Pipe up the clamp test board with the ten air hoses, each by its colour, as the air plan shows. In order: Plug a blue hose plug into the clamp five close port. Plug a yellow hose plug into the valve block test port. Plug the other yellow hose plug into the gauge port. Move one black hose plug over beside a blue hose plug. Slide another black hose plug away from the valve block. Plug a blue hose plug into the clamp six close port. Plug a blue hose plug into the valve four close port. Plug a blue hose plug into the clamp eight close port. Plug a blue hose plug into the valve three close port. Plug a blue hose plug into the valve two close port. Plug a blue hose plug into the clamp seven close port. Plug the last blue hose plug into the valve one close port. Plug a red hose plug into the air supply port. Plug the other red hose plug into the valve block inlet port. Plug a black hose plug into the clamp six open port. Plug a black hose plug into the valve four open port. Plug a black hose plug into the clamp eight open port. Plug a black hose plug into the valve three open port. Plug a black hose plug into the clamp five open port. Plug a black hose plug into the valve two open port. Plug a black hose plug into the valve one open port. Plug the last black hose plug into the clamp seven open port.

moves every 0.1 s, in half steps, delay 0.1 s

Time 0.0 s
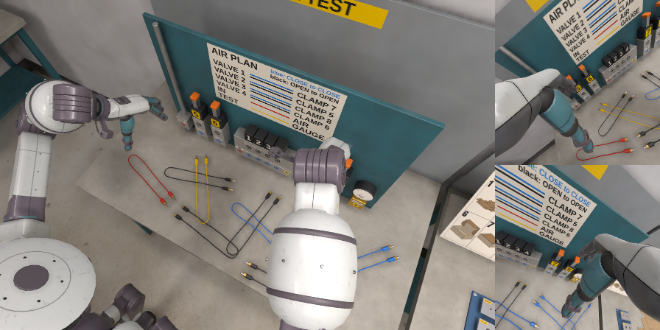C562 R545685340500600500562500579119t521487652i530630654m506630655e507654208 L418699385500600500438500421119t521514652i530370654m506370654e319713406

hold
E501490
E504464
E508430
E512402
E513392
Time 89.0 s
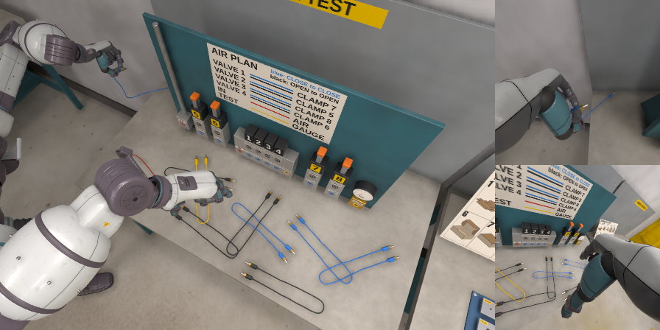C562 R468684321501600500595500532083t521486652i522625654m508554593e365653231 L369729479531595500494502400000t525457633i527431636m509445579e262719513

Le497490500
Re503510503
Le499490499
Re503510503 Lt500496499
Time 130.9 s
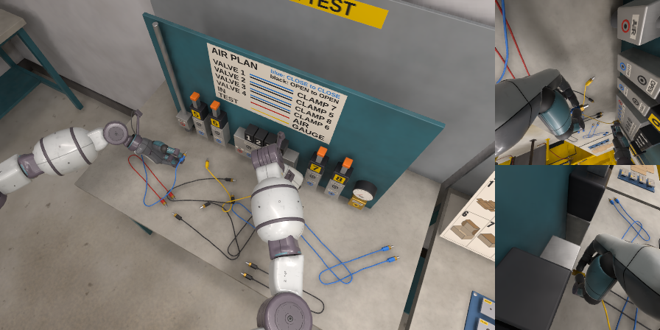C562 R529772379483591538582534455000t522545633i527571636m509556579e518713256 L434759393596503471503400499000t525457633i527431636m509445579e289719342

hold
hold
hold
hold
R506500510t507518490
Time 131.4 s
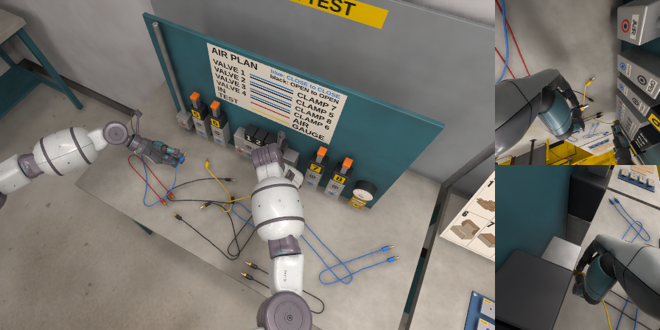C562 R529772379483591538582534454000t522545633i527571636m509556579e518713256 L434759393596503471503400499000t525457633i527431636m509445579e289719342

R507500512
R508500514
R507502512
hold
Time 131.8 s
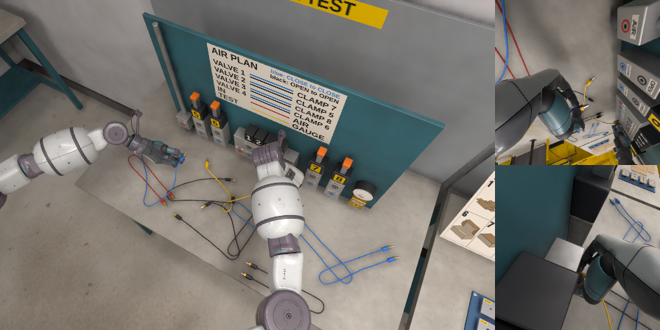C562 R529771380483591538582534455000t522545633i527570636m509556579e517713257 L434759393596503471503400499000t525457633i527431636m509445579e289719342

Rt504518490
hold
hold
R507502512
R508502514
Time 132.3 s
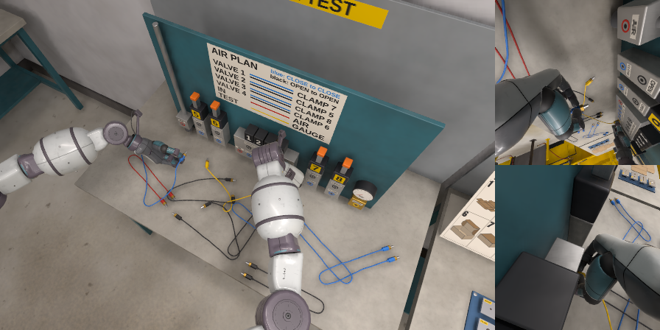C562 R529771380483591538582534454000t521545633i527571636m509556579e517713258 L434759393596503471503400499000t525457633i527431636m509445579e289719342

R508502514
hold
R507502512
hold
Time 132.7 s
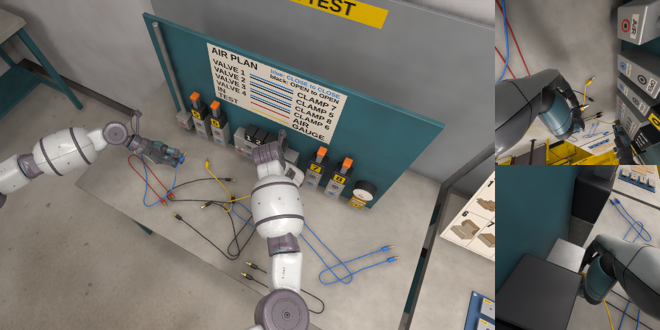C562 R529771381483591538582534454000t520545633i527571637m509556579e516713258 L434758393596503471503400498000t525457633i527431636m509445579e289719342

hold
R504502507
R501502502
R499502498
R497502495
R493502492
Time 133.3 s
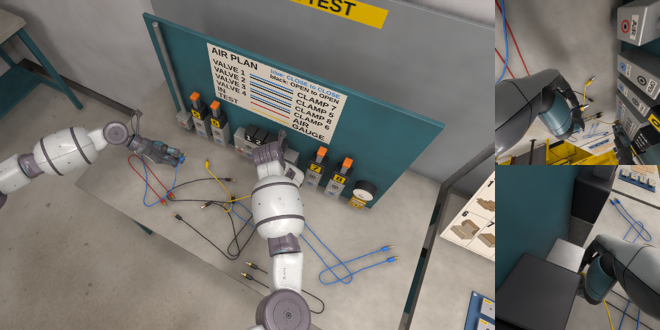C562 R529771380483591538582534454000t520545633i527571637m509556579e517713257 L434759394596503471503400499000t525457633i527431636m509445579e289719342

R491500489
hold
hold
hold
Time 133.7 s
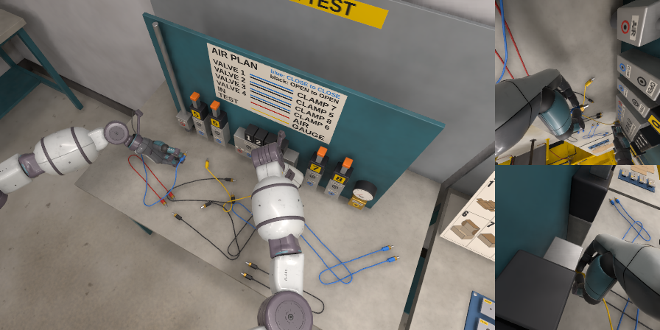C562 R529771379483591538582534455000t523545633i527570636m509556579e518713256 L434759394596503471503400499000t525457633i527431636m509445579e289719342

hold
R497500495
hold
R498500497
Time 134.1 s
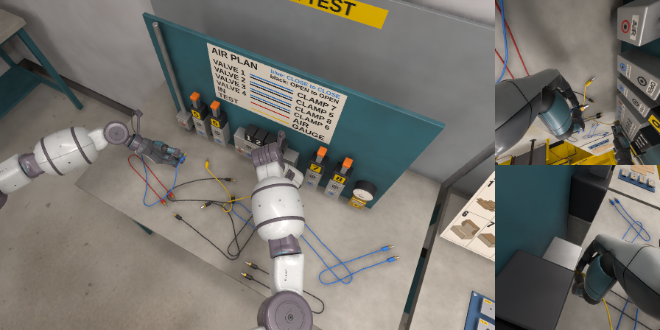C562 R529771379483591538582534455000t523545633i527570636m509556579e518713256 L434759394596503471503400499000t525457633i527431636m509445579e289719342

R500500500
R503502505
R505502509t503518491i504482489m500500499
R507502512t502514493i503485491
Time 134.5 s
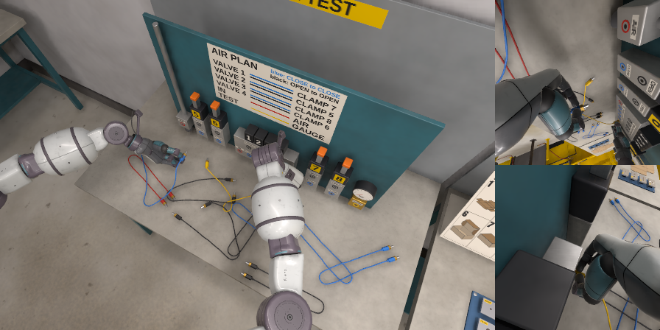C562 R529772379483591538582534455000t522545633i527570636m509556579e517713257 L434759393596503471503400499000t525457633i527431636m509445579e289719342

R510502515t503516492i504483490
R510502515t504518490i504481488
hold
Rt507518490
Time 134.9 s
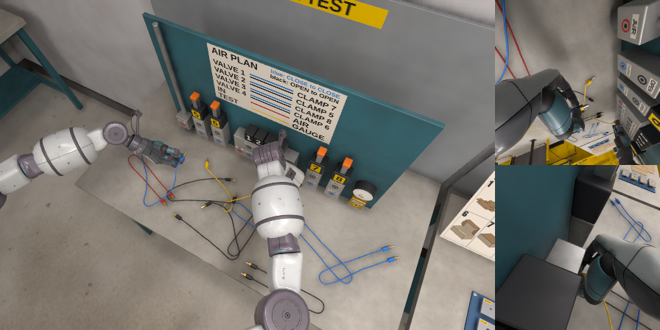C562 R530771381483591538582534454000t519545633i527570637m509556578e516713258 L434758393596503471503400499000t525457633i527431636m509445579e289719342

hold
hold
hold
hold
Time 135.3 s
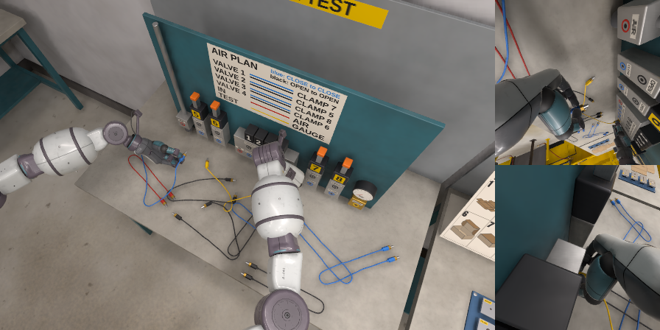C562 R530771381483591538582534454000t519545633i527570637m509556578e516713258 L434758393596503471503400499000t525457633i527431636m509445579e289719342

hold
hold
hold
hold
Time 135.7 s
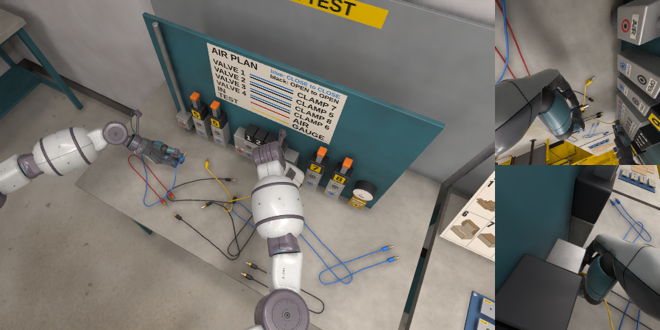C562 R530771381483591538582534454000t519545633i527570637m509556578e516713258 L434758393596503471503400499000t525457633i527431636m509445579e289719342

hold
hold
hold
R504502507
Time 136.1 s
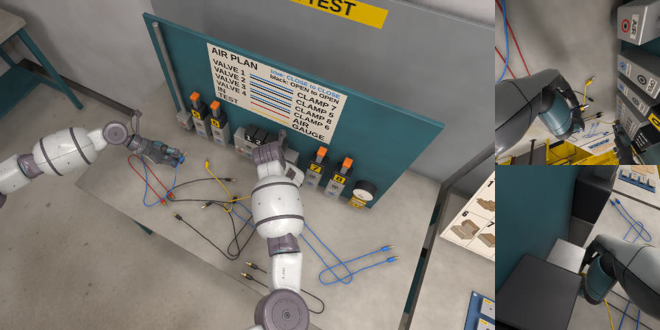C562 R530771381483591538582534454000t519545633i527570637m509556578e516713258 L434758393596503471503400499000t525457633i527431636m509445579e289719342

R502502503
R500502500
R498502497
R498502497
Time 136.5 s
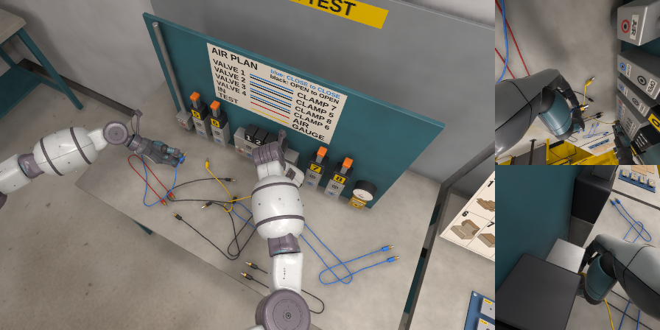C562 R529772380483591538582534454000t520545633i528570637m509556578e517714257 L434759394596503471503400499000t525457633i527431636m509445579e289719342

Rt506517491i503482489
Ri503482488
R499502498t505518490i503481488
hold
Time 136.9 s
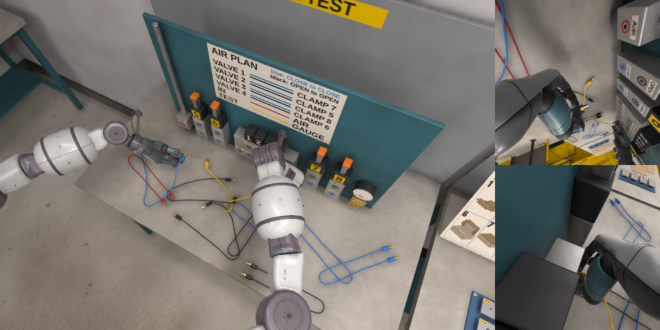C562 R529772380483591538582534455000t521545633i528570637m509556578e517714257 L434759394596503471503400499000t525457633i527431636m509445579e289719342

Ri503482488
Rt502509496i501491495
Rt501500500i501500500
Rt501500500i501501500
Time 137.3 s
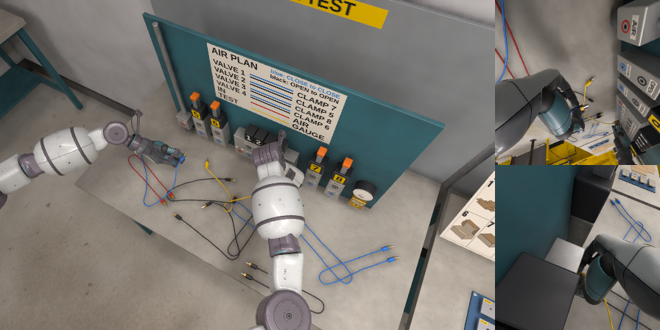C562 R529772380483591538582534455000t521544633i528570637m509556578e517714257 L434759394596503471503400499000t525457633i527431636m509445579e289719342

Rt500499500
Rt500499500i500501500
Rt500498500i500502500
Rt500494500i499507500m500500502
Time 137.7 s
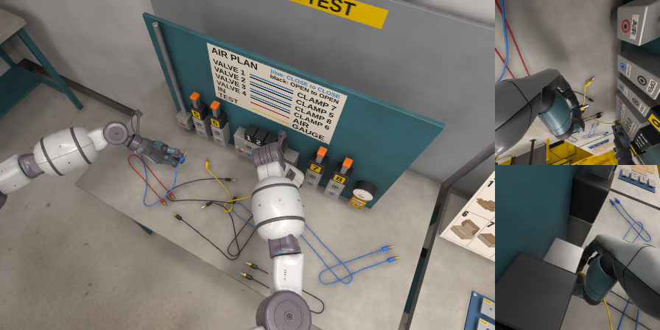C562 R529772380483591538582534455000t522543633i528571637m509556578e517714257 L434759393596503471503400499000t525457633i527431636m509445579e289719342

Rt501491500i498509499m500499507
Rt502493500i498506499m500498509
Rt502498500i499502499m500498509
Rt501502500m500500507
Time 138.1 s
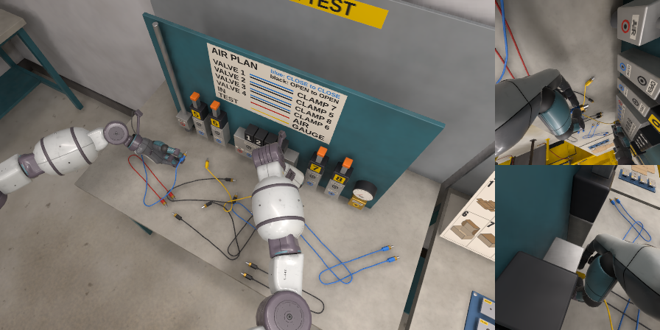C562 R529772380483591538582534455011t523535633i526580636m509554586e517714257 L434759393596503471503400499000t525457633i527431636m509445579e289719342

Ri500499500m500501505
hold
Rm500500502
hold
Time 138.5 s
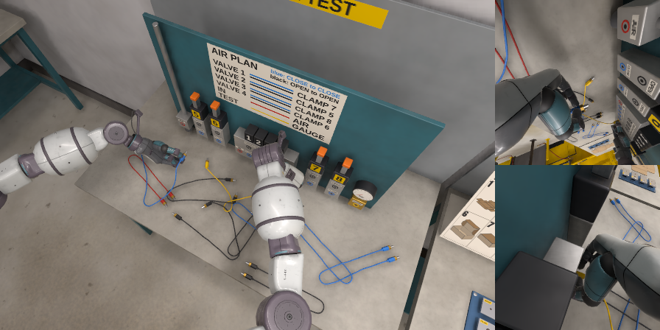C562 R529772380483591538582534455009t524537633i526579636m509555592e517714257 L434759393596503471503400499000t525457633i527431636m509445579e289719342

hold
R500486496
R500474488e512482489
R502464478
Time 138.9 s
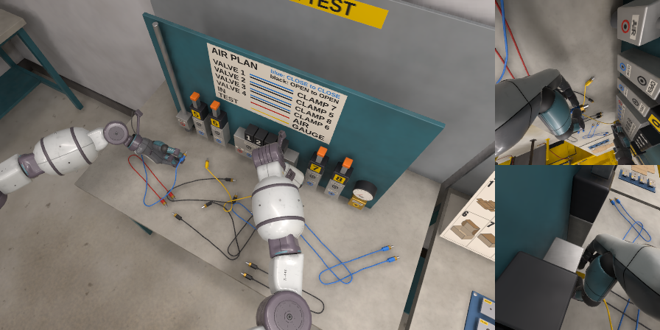C562 R529770379483591538582534455008t524537633i526579636m509554593e518712256 L434759394596503471503400499000t525457633i527431636m509445579e289719342

R501466470
R496470463
R492474465
R495484478
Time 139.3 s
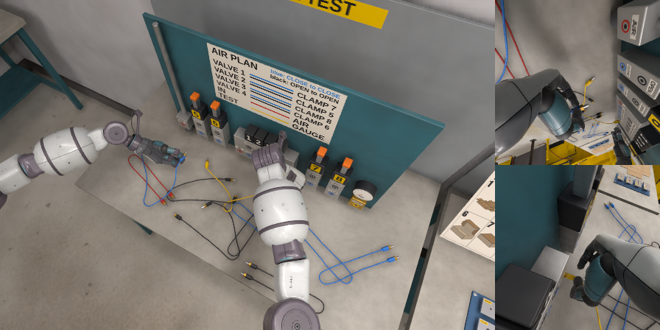C562 R529764373483591538582534455008t524537633i526579636m509554593e523710250 L434759393596503471503400499000t525457633i527431636m509445579e289718342

hold
hold
hold
hold
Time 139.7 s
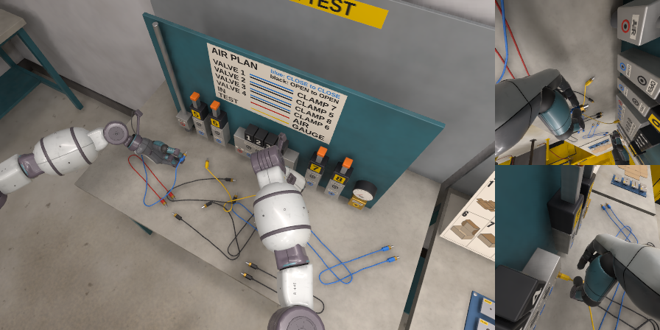C562 R528762371483591538582534455009t524537633i526579636m509554593e524710249 L434759394596503471503400499000t525457633i527431636m509445579e289718342

hold
R486498499504500507500 L501500506503500505500
R471498498509500516500 L502504512506500510500
R458498498511498524500 L506506519509500516500t500496499i501505497
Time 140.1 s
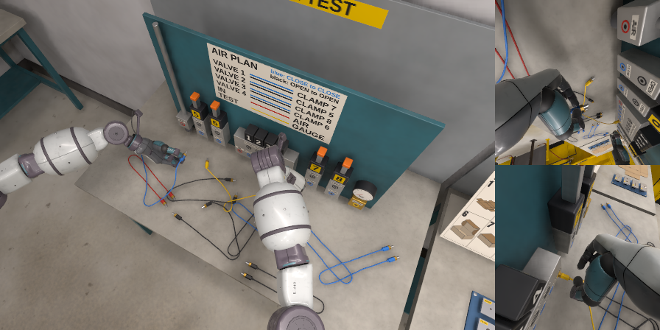C562 R526762371480590540581538455009t524537633i526579636m509554593e525711248 L434759394596505471505400497000t525457633i527431636m509445579e290717343

R452498499514498529500e513518474 L509510520510500517500t500497499i501504497
R444496499515498531500 L508508523512500518500t500496499i501505497
R442498498517500531500 L508508523512500518500i501504498
R440498499517500531500 L506506524513498520500
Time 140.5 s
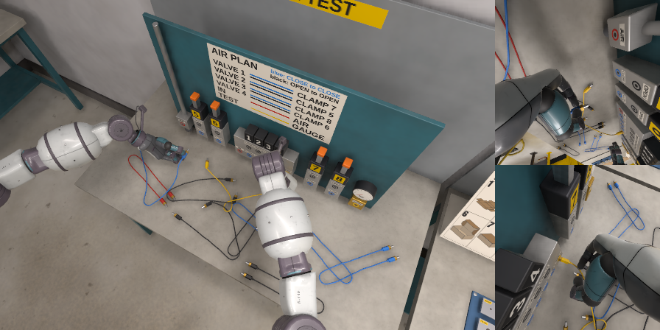C562 R515761371463580547572556460009t524537633i526579636m509554593e527716243 L436761399594519472516402490000t525457634i528431635m509445579e295714345

R443498500516498532500 L505510522512498521500t500495498i501506497m500500499
R444498499516498532500 L507508521511498519500t500494497
R443500500516498532500 L510510522511500519500t500493497i501507496
R444498499516498532500e505534472 L508508523512500518500t500492496i501508495
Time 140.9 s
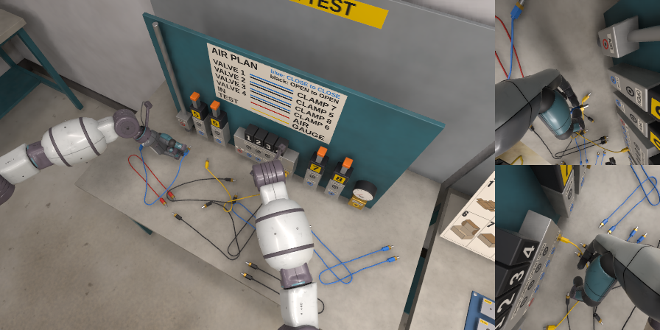C562 R503760372448564556558575468009t524537633i526579636m509554593e528724237 L437764403591533475529406483000t525457634i528431635m509445579e301710348

R445494501517498531500 L509510520513500520500
R444496499517498531500 L507508521513498520500e534472511
R440502499516498532500 L508508518511498519500t501492496
R441502501516498532500 L511506519511498519500
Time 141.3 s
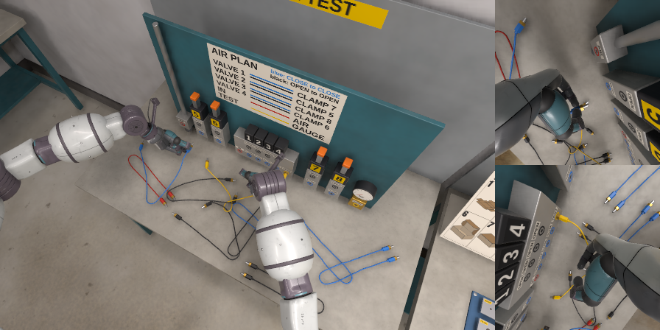C562 R490758372435545561541589478009t524537633i526579636m509554593e528731232 L438766408586547478541413475000t525457634i527431635m509445579e308705350

R442502502517498531500 L510510522511498519500t501493497i502507496
R440504503517498531500 L511510524513500520500t500494497i501506497
R442504503517498531500 L508512523513500520500t500495498
R445502501516498528500e489546481 L508510518510498517500t500494497
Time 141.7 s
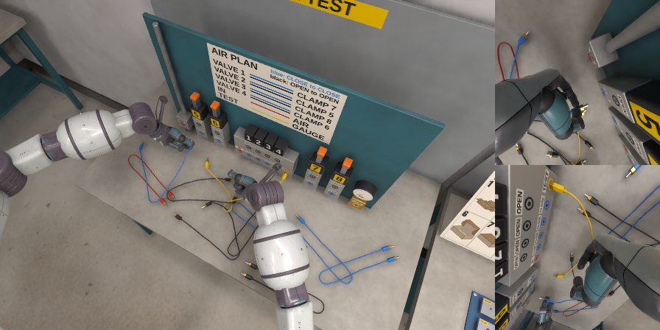C562 R478758373427523564521597489009t524537633i526579636m509554593e525742229 L440769413579559483553421468000t525457634i528431635m509445579e316702352

R453500498514500524500 L507510517509498516500
R462500498509500520500 L506508510507500512500e525486504
R473500497508500514500 L503504510507500508500t501496498i501504498
R487502498505500509500
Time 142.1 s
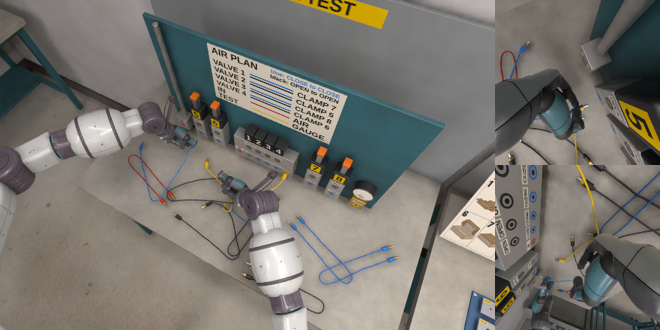C562 R469757373425506565505600496009t524537633i526579636m509554593e524749226 L440771416573568487560428464000t525457634i527431635m509445579e321700353

Lm500500501
Lt500496498
hold
R500500500 L502500503
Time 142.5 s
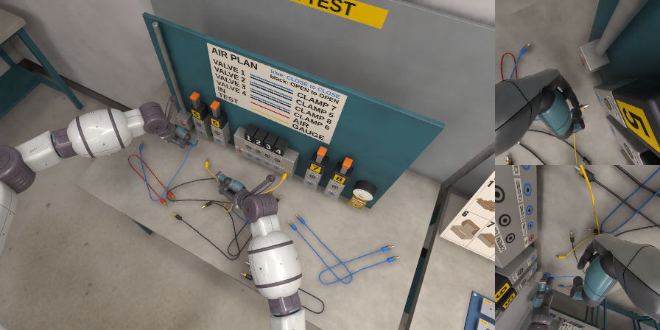C562 R468757372425503566503600498009t524537633i526579636m509554593e523750226 L440771416572568488561429464000t525457634i528431636m509445579e321700353

L504500516496500505500
L507502528492500507500
L509502529
L509504520
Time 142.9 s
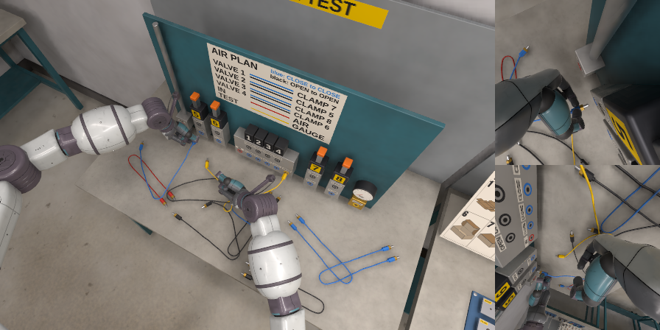C562 R468757372425503566503600498009t524537633i526579636m509554593e523750226 L442771421570570485563430466000t525457634i528431636m509445579e328700353

L507500512t500495497i500505497
L504498507t500496498i500504498
L504498507
L505500509
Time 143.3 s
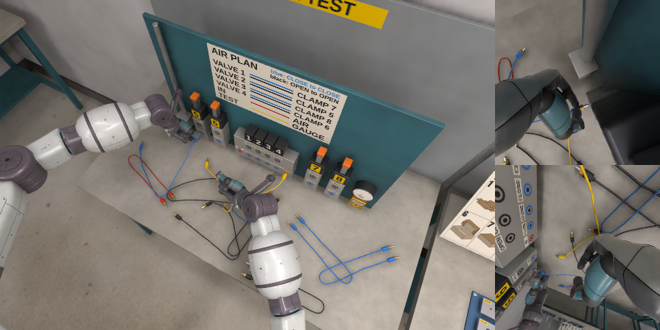C562 R468757372425503566503600498009t524537633i526579636m509554593e523750226 L443771423570570485563430466000t525457633i527431636m509445579e330701353

L505500509
L504498507
L503498505
hold
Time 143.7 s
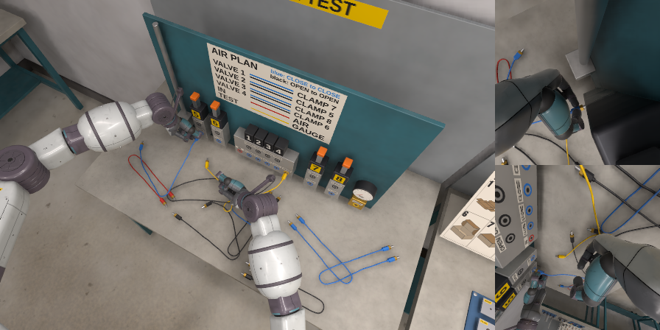C562 R468757372425503566503600498009t524537633i526579636m509554593e523750226 L443771424570570485563430466000t525457633i527431636m509445579e332701353

L501500502t501495498
Lt501494498i501505497
Lt501494497i501506496m500500499
Lt501493497i501507496
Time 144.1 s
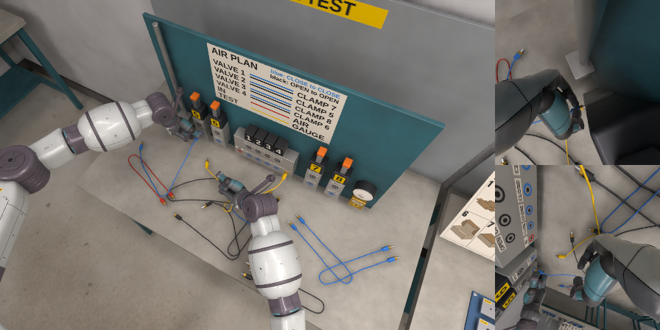C562 R468757372425503566503600498009t524537633i526579636m509554593e523750226 L443771424570570485563430466000t524457634i527431636m509445579e332701353

Lt502492496i502508496
L502500503502498499500t502486493i502513492m500500501
L503500505503496498500t503481490i504518489
L505500504503496498500
L506500506503496498500t503480490m500500499
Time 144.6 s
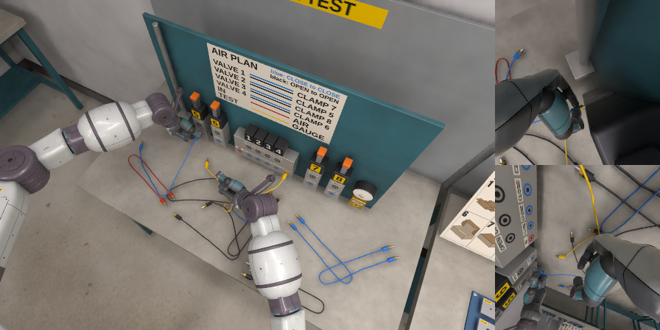C562 R468757372425503566503600498009t524537633i526579636m509554593e523750226 L444771425571569487563430466000t524456634i527431636m509445580e331701353

L505500509503496498500i504519488
L506500510
L508500514
L508500518
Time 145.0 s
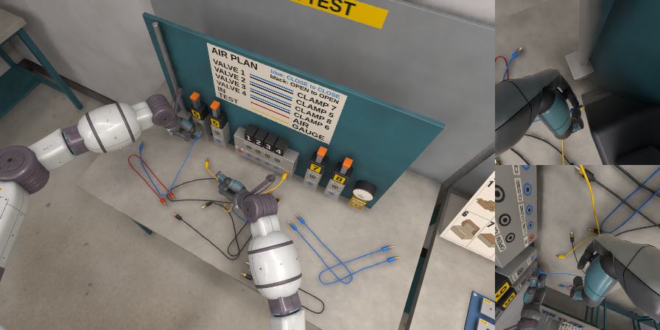C562 R468757372425503566503600498009t524537633i526579636m509554593e523750226 L444771425572569490563430466000t523456634i527431636m509445579e332701353

L509500520e520494498
L510500517
L509500516
hold
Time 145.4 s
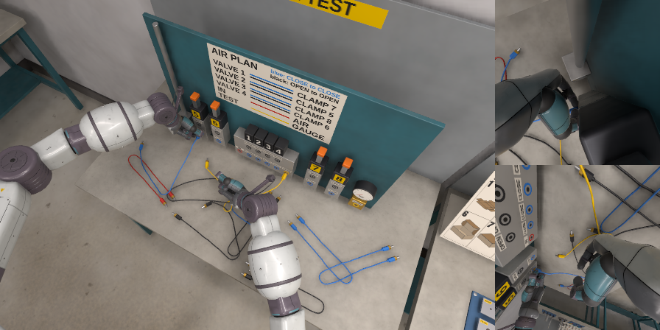C562 R467757372424503565503600498009t524537633i526579636m509554593e523749225 L445771427572569490563430466000t521455634i527430636m509445579e334701353

hold
hold
hold
hold
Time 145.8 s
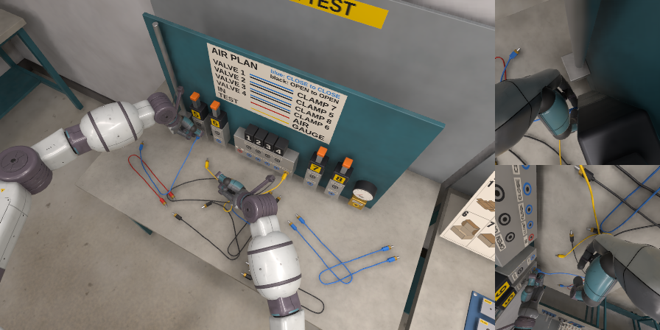C562 R467757372425503566503600498009t524537633i526579636m509554593e523749225 L445771427572569490563430466000t521455633i527430636m509445579e334701353

hold
hold
L505500509
L500500504
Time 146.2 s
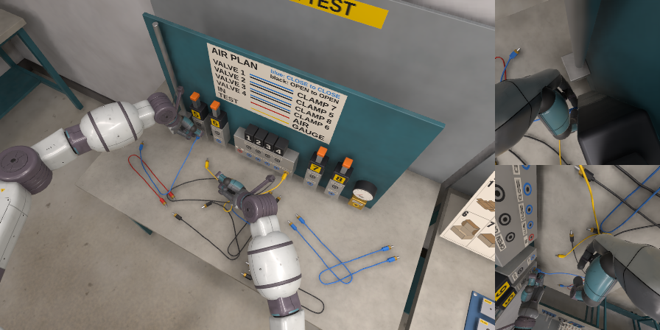C562 R467757372425503566503600498009t524537633i526579636m509554593e523749225 L445771427572569490563430466000t521455633i527430636m509445579e334701353

L500500500
L498500497
L497500495
Lt505483491i503518489
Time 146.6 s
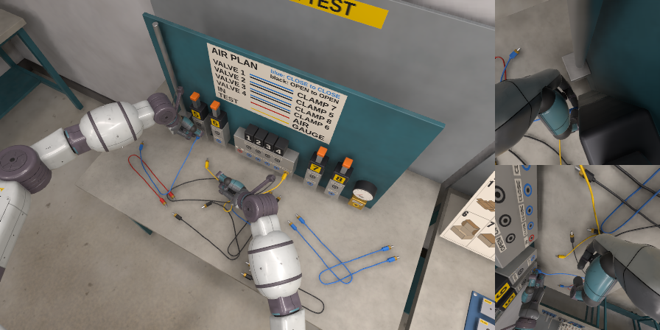C562 R468757372425503566503600498009t524537633i526579636m509554593e523749225 L445771427572569490563430466000t522455634i528430636m509445579e333701353

Lt504482490i503518488
Lt504481489i503519487
L499498498
Lt502489495i501511494
